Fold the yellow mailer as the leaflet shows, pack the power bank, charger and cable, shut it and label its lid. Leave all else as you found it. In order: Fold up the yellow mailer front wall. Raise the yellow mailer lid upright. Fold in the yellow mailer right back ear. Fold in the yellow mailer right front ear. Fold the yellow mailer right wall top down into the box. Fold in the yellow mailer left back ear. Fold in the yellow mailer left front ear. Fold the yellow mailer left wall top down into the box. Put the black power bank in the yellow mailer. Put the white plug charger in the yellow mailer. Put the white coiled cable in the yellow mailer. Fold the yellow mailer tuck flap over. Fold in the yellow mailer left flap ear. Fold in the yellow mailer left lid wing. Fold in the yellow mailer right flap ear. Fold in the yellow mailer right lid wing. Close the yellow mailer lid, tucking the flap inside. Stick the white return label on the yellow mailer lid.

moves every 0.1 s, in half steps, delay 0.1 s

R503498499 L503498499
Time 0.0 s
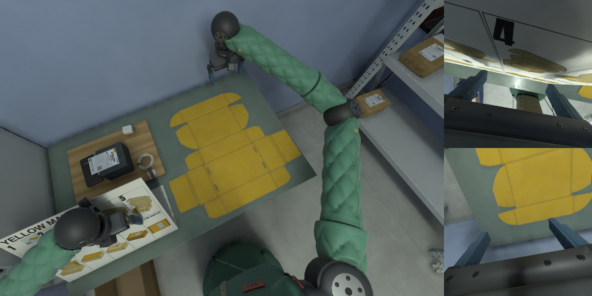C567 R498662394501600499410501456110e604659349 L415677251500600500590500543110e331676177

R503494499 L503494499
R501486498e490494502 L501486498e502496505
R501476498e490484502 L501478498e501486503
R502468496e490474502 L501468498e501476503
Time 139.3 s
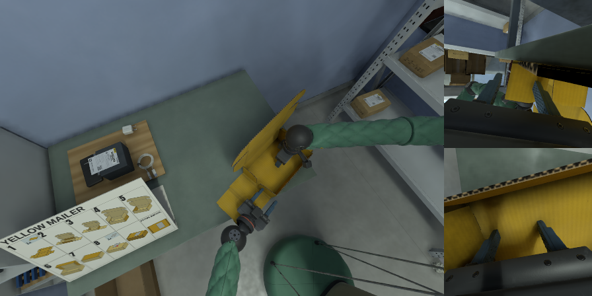C567 R560713325501600499431500428070e686646326 L542703286565526572428490569058e482646130

L532498512500500500482
L522498511
L515498510500500500464
L510498506
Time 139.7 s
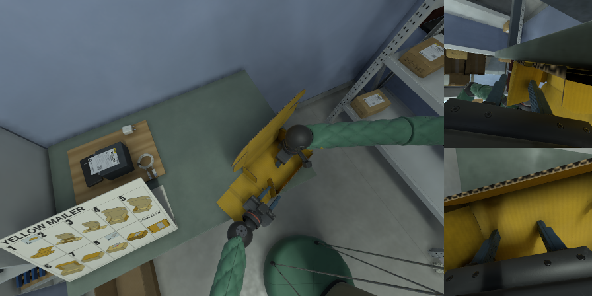C567 R560713325501600499431500428070e686646326 L547703289565526572428491568030e482648134

L511500502500502500487
L511500499
L508498499500500500497
hold
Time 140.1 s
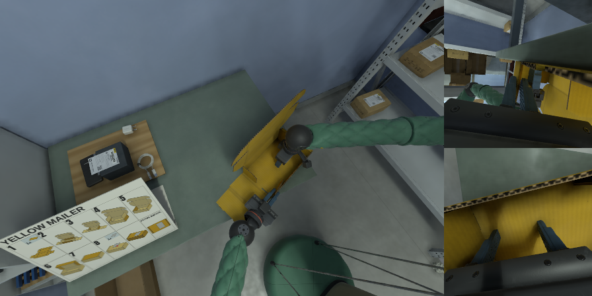C567 R560713325501600499431500428070e686646326 L549703289565526571428491569007e482648136

L503498500
hold
hold
L503498500502500501509
L503498500502502501519
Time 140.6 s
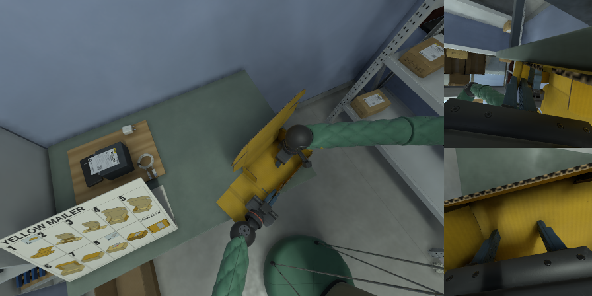C567 R560713325501600499431500428070e686646326 L549703289565526572428491568006e483648135

L500498500500502500500
L493500499499502502522
L487498497
L484496491500500500510
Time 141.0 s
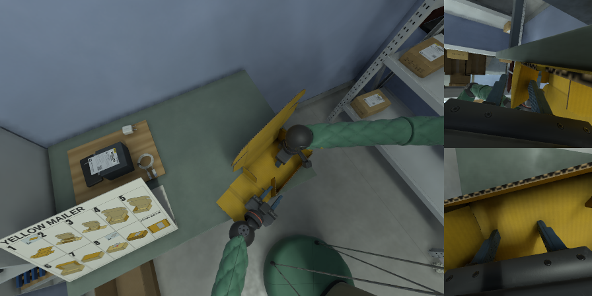C567 R560713325501600499431500428070e686646326 L548704289565526571428490569040e482648135

L477496480
L471498469500500500508
L468500464
L470500461500500500482
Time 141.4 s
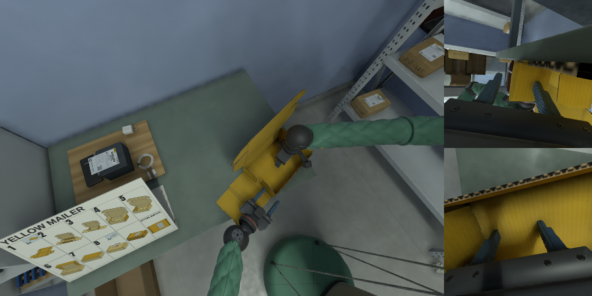C567 R560713325501600499431500428070e686646326 L542703285565526571428491569058e482646131

L465496464496500505500
L461496466492498506500e463460481
L475494481
L492496493499500502500
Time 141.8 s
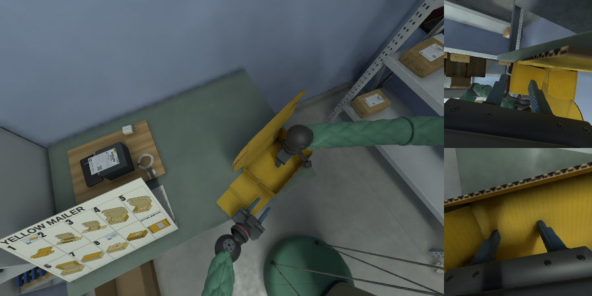C567 R560713325501600499431500428070e686646326 L535703277563531571428491569040e478641124

hold
hold
hold
hold
L501500496503504505503
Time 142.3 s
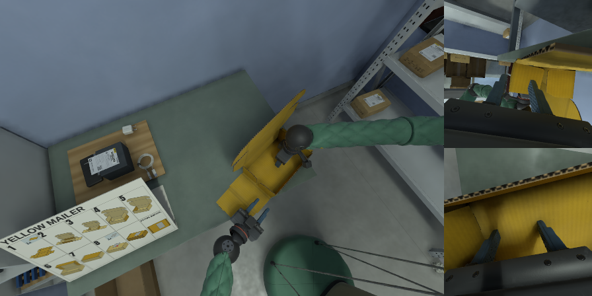C567 R560713325501600499431500428070e686646326 L534703277564531571428491569040e477639123

L498500493506506511496
L497498492511510518500
L498498490514512520493
L498498490516514524500
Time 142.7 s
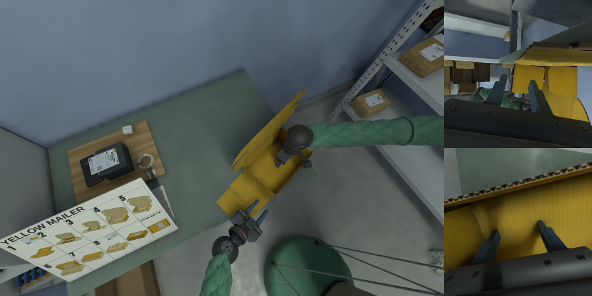C567 R560713325501600499431500428070e686646326 L534703275564533569433480572040e476639123

L498498487517516526491
L495498488517516526500
L495498488517516526500
L496498489517516526500
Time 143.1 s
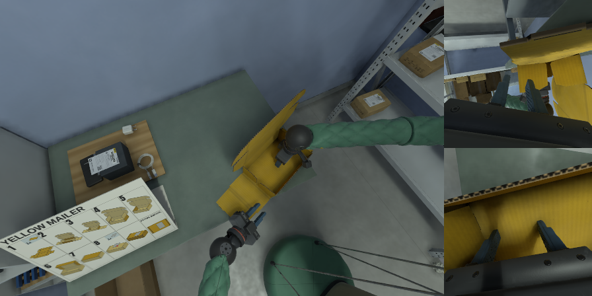C567 R560713325501600499431500428070e686646326 L533703273566537566448459575030e476638121

L495498488517516526494
L495498488516516527500e489488501
L495498488516516527500
L495500488517516526500
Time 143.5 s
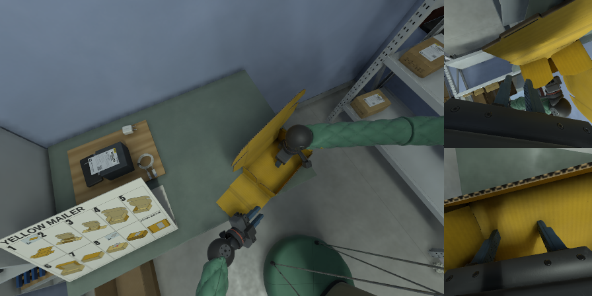C567 R560713325501600499431500428070e686646326 L531703270566542563466441574024e474636120

L496500486519516527496
L495500485519516527500
L495502485517516526500
L493504483517516526500e490488496
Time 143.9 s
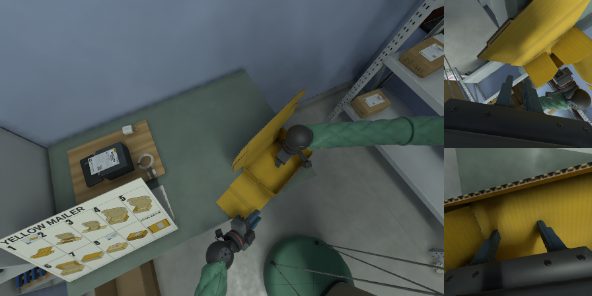C567 R560713325501600499431500428070e686646326 L530704267564546561488427567020e473634118

L493504483516516527500
L492504482516516527500
L493504483517516526500
L492506482519516527500
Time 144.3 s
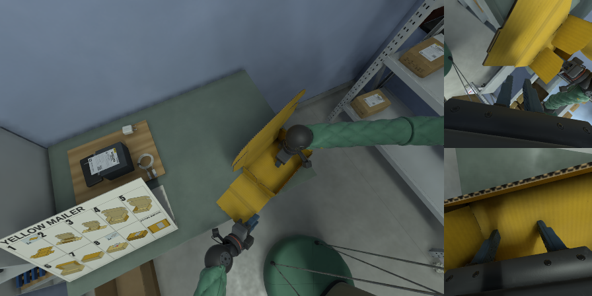C567 R560713325501600499431500428070e686646326 L528705263562551560511419558020e472631116

L490508484517514526500
L490510484517516526500
L490514484516514524500
L489524482509510521500
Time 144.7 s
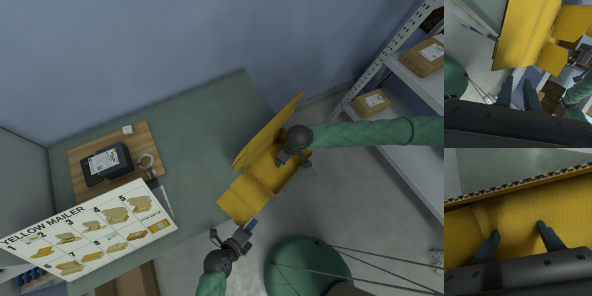C567 R560713325501600499431500428070e686646326 L525708260559555560533416544020e472629113

L487534481499504513500
L486542480495502509500
L489544480495500506500
L487546481495500506500
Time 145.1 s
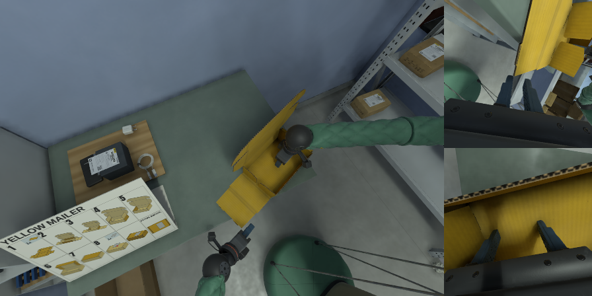C567 R560713325501600499431500428070e686646326 L522716255555560558542420542020e472629112

L489542482495500506500
L491534486495500506500
L492522491
L488512505
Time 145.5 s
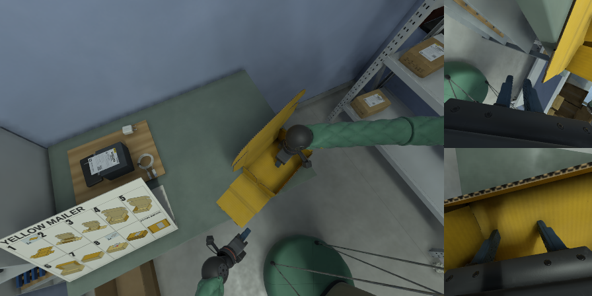C567 R560713325501600499431500428070e686646326 L520724252553564556545423545020e473630112

L480504520
L474500527499500502500e492506530
L472498529
L477498523
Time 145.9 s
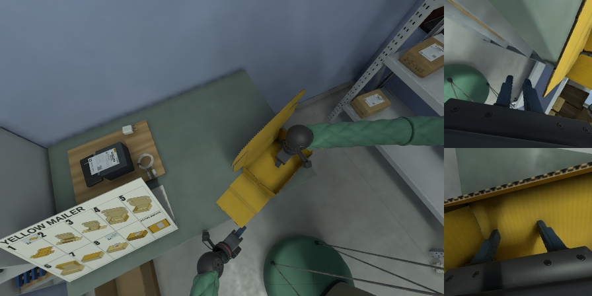C567 R560713325501600499431501428070e686646326 L515726256553564555545423546020e473631115

L487496515
L495488512
L501476508500500500505
L500460503497500503500
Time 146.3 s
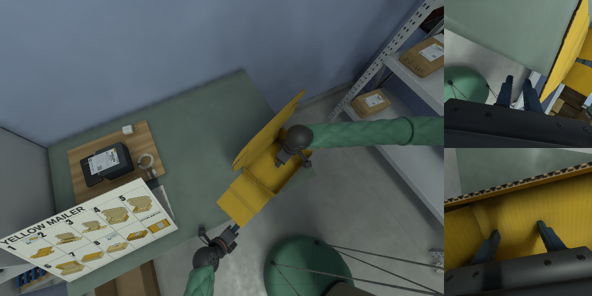C567 R560713325501600499431501428070e686646326 L512724259553564555545423546020e472632117

L497448497493500508504
L495442496489500509500
L497440500489500509500
L504436511489500509500
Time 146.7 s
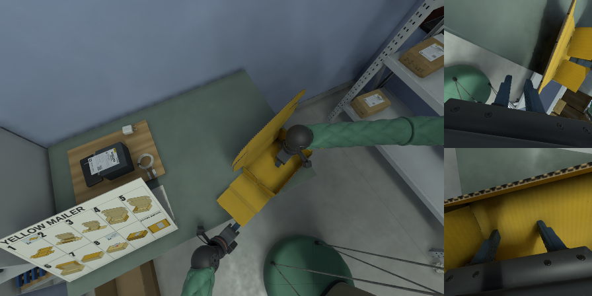C567 R560713325501600499431501428070e686646326 L511714259549570552549428550024e467626117

L506434524491500511505e476478527
L509436532490500512500
L512442535488500511504
L518446537488500511500
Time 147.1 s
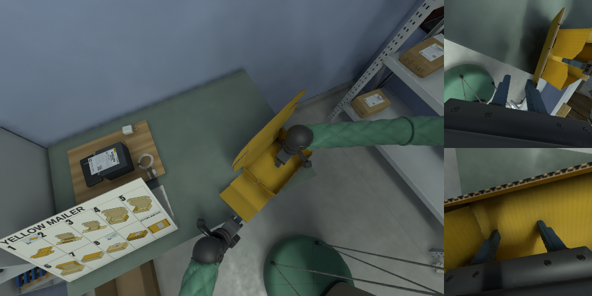C567 R560713325501600499431500428070e686646326 L511701264543577546554436555031e462621120

L520448541488500511500
L523456544488502511500
L522462548488502511505
L523468549490500512500
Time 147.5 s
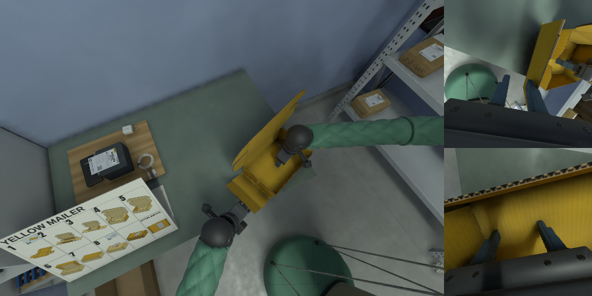C567 R560713326501600500430501428069e686646326 L515691272537584539559446560036e460622130

L526470552489500512500
L528474553488500511500
L525478551488498511504
L523482547491498511500e501508581
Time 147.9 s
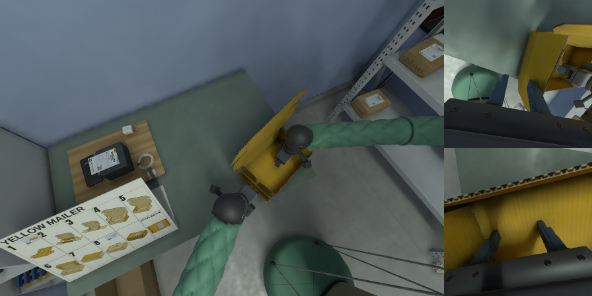C567 R560713326501600499430500428070e686646326 L520685282530590532563456564040e460625146

L520486541492500509500
L512492526
hold
hold
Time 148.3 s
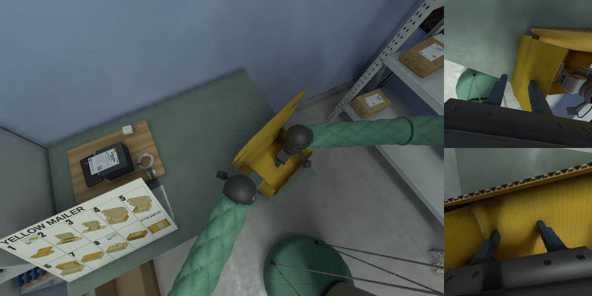C567 R560713326501600499430500428070e686646326 L523683290526593527565463566040e460626159

hold
L515496510497500503506
L527496524495500506512
L530500529493500508500
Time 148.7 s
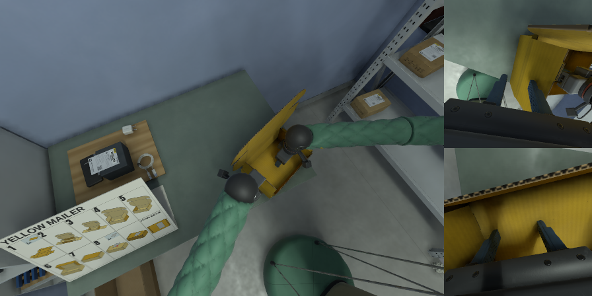C567 R560713326501600500430500428070e686646326 L524683291525593526565464567046e460626161

L525506527493500508506
L523512523492500506500
L521516518493500505504
L519520514495500506500
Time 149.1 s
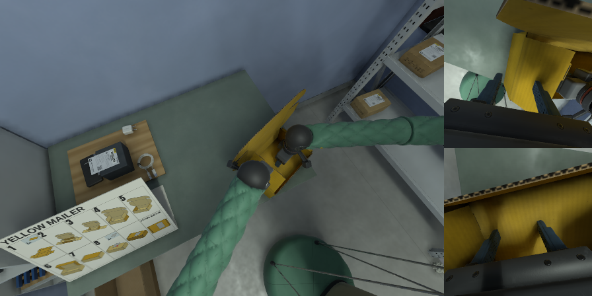C567 R560713326501600500430500428070e686646326 L529685297520596521567471568062e463629171

L519526514493500508500
L518530513493500508500
L513530509493500508500
L509526505492500506500
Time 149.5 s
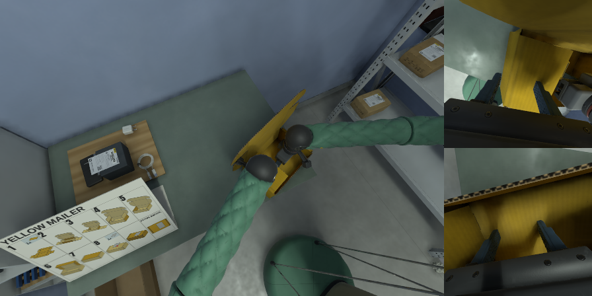C567 R560713326501600500430500428070e686646326 L533690300515597517568478570062e466632179

L507520504492502506503
L506518502495502506503
L504520501493500508495e506500527
L504520498491500508500
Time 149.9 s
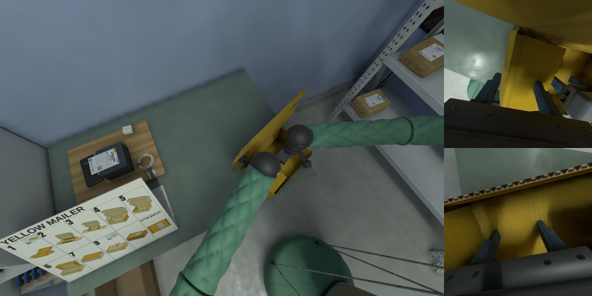C567 R560713326501600500430500428070e686646326 L534695301510599512569484570065e469633184

L501520496491500508488
L498524493492500509500
L498526493492500509493
L497526495492500506500
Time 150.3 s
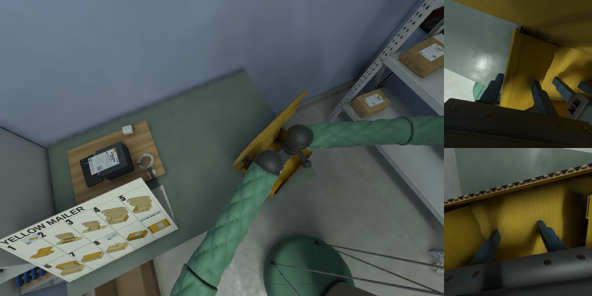C567 R560713326501600500430500428070e686647326 L534699301504600506570493571046e470633188

L495530493492500506493
L494528492495500506500
L497526492496500505490
L495522493497500503492
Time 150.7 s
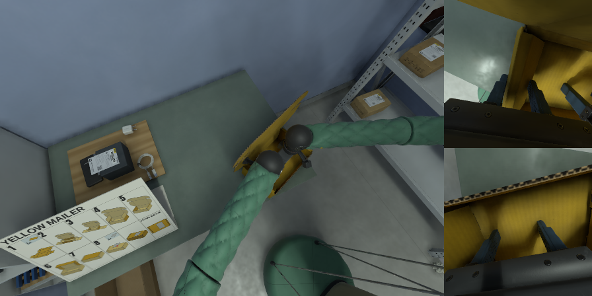C567 R560713326501600500430500428070e686647326 L532705299500600501570499571033e472634190

L497526495500500500492
L497528492
L494526489500500500490
L495530490499500502490
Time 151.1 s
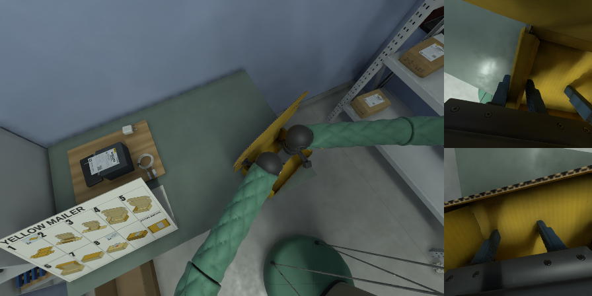C567 R560713326501600500430500428070e686647326 L532706299500600501570499571029e472635190

L494532489499500502490
L494532489497500500490
L492534488496500502490
L495530490497500503490
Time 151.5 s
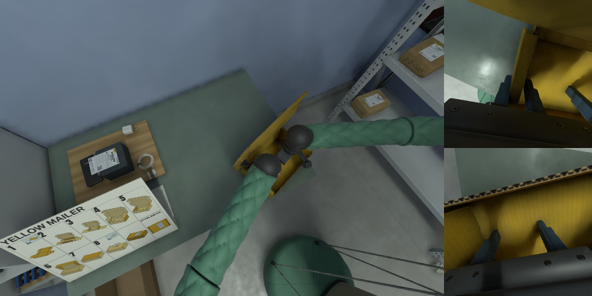C567 R560713326501600500430500428070e686647326 L531707298501600502570498571024e472635188

L497524492497500503490
hold
L501504498500500500497
hold
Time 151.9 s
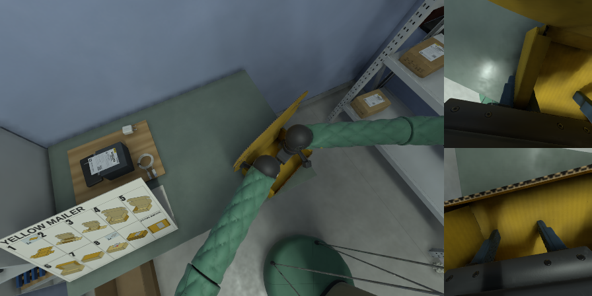C567 R560713326501600499430500428070e686647326 L530710297499600500570500571013e472636188

hold
L501500498500500500496
L501500498500500500509
hold
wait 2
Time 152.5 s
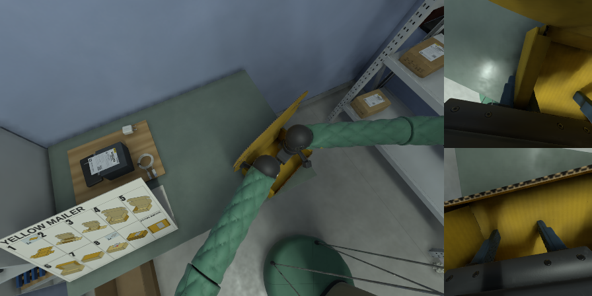C567 R560713326501600500430500428070e686647326 L530710297499600500570501571013e472636188

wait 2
L501498498501500498515
L501498498501500498509
L498498499
Le499494507
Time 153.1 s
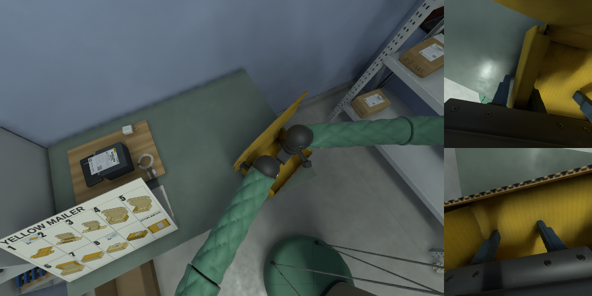C567 R560713326501600500430500428070e686647326 L531711297500600500570500571027e472636188

L500492497502500501510
L498482499
R504510498 L500474497500500500500
R504494498 L498468499
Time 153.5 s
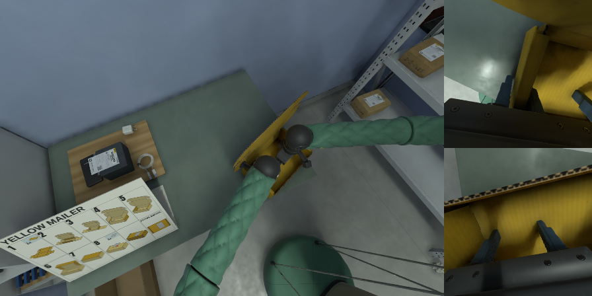C567 R560713326501600500430500428070e686646326 L530709297500600501570500571030e471635188

R503474497500500500497 L498460496
R503448497 L500448494
R504430495500500500494e495488515 L502434491e483478507
R502424494 L499428492
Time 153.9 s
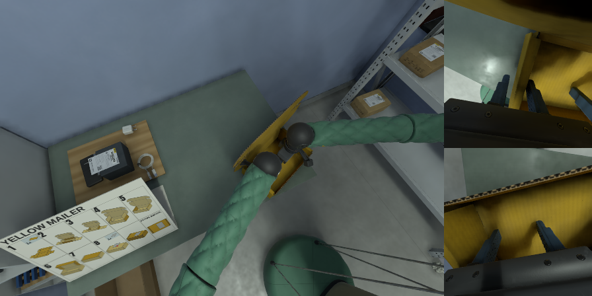C567 R560708326501600499430500428067e687645328 L530701297500600500570500571032e469632187

R505426494500498500497 L489434482500500500506
R508428497 L478448468
R520438499e508484512 L469458457500500500510
R538456502 L464462453
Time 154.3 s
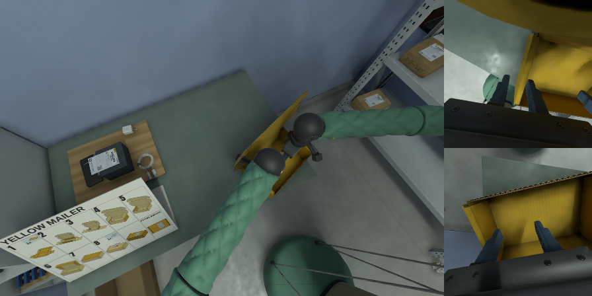C567 R562692325501600499431500428061e688641332 L528688293500600501570500571035e464627185

R555472500501500498497 L463466452500500500505
R561476503501502498507 L461470450e470470455
R564482503 L457474449499500502505
R570486502 L451476450
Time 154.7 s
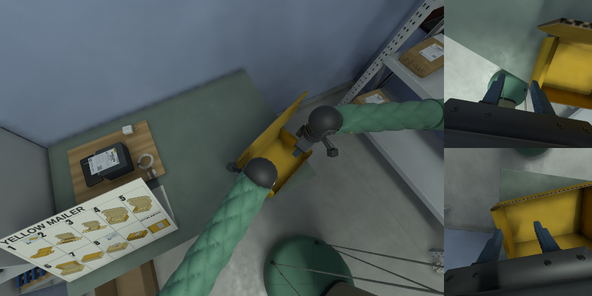C567 R572685326501600500430501428058e698635334 L520680284500600501570499571047e458622174

R571486504 L450478451498500499506
R573486505e565460498 L446478453
R574486503500500500497 L442482454500498500505
R575488502500498500507 L442484457
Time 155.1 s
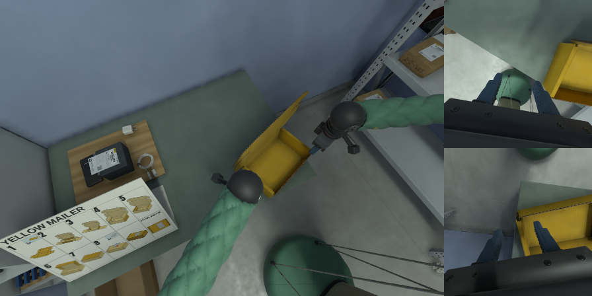C567 R587682328501600500430501428058e713626334 L509675273500600500570500571058e453615161

R575488505500500500505 L439486460500498500505
R577484503 L433484461
R574484503 L435486462500500500505e484464454
R573486505 L441486464500500500500
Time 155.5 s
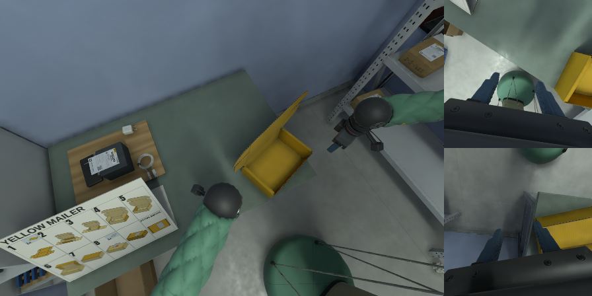C567 R603680329501600500430501428058e729612334 L496672265500600500569500572068e449608148

R571488504 L448488468500498500500
R570488502 L459490475
R557490502 L472494484
R544490501
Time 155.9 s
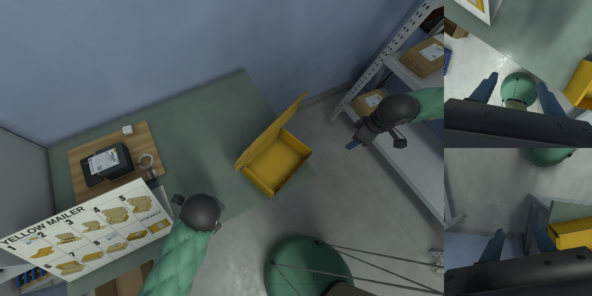C567 R618677330501600500430501428053e742595334 L485670259500600501569500573073e447602139

R528492501498500499503 L498500496500500500505
R511496499
hold
R500498497500500500496 L500498497500500500497
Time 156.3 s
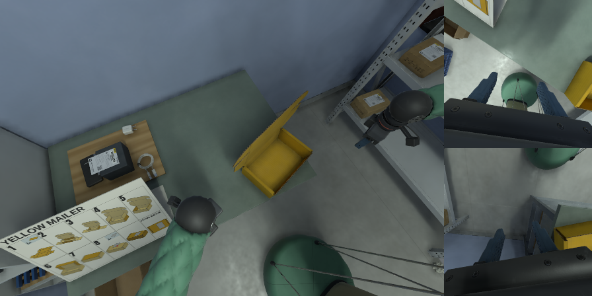C567 R625676331501600499430500428054e747587334 L484670258500600501569500573078e447602138

hold
hold
hold
hold
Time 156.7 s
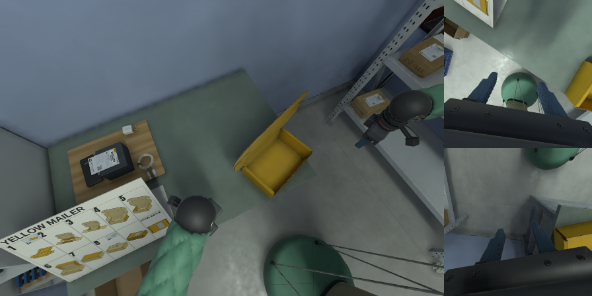C567 R625676331501600499430500428050e747587334 L484670258500600500569500573075e447602138

hold
hold
L498498496
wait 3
Le495492512
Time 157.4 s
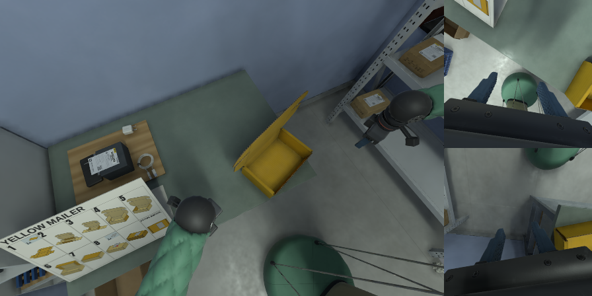C567 R625676331501600499430500428050e747587334 L483670258500600500569500573075e447601138

Le488476516
Le483464520
Le482460521
Le483462520
